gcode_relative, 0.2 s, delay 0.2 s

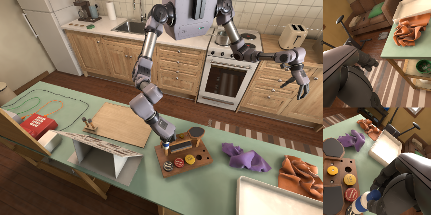R 579 -418 268, 0 0 -100, 71 70 0, 14, tips 15 30 124, 21 59 126, 5 58 125, -12 43 56, -28 40 51. L 593 426 258, 0 0 -100, -100 0 0, 96, tips 15 12 123, 26 -105 124, 5 -106 125, -16 -106 122, -40 -102 103. Base. Camera 941 -598 892, -64 28 -72, 41 91 -1

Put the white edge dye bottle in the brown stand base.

T1 G91 G1 X0.0 Y0.0 Z0.0 A0.0 B0.0 C0.0 S0.1
M100 (base) 7.7 13.0 2.3
